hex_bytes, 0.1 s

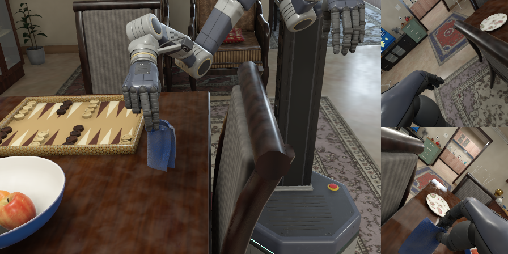R -103 387 753, 0 95 -30, 2 -30 -95, 1, tips 16 36 125, 24 52 126, 8 54 127, -10 43 56, -22 42 51. L 318 260 886, 0 100 0, 4 0 100, 96, tips 15 12 123, 21 -106 124, 4 -106 125, -13 -107 122, -28 -104 102. Camera 1316, -2 47 88, 100 5 0

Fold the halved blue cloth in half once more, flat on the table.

7F785C8317D87F97FEFFF800800800800800800800800800800800800800800800800800800800800800000800800800800800800800800800800800800800800800
